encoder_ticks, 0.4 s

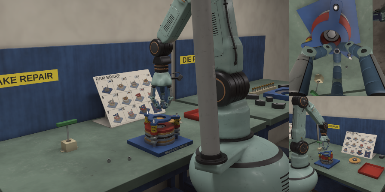R joints 9 -1 136 0 39 -133, 302 -49 183, 1 -1 -100, -56 83 -2, 8, tips 0 -11 147, 10 6 146, -11 7 146. Torso joints 307. Base. Camera -452 895 491, 66 -72 -21, -74 -67 -3
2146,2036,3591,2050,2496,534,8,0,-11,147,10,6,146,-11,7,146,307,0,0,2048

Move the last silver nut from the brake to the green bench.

1949,2120,3510,2027,2496,750,0,0,0,141,-1,-1,140,2,-2,138,307,0,0,2048
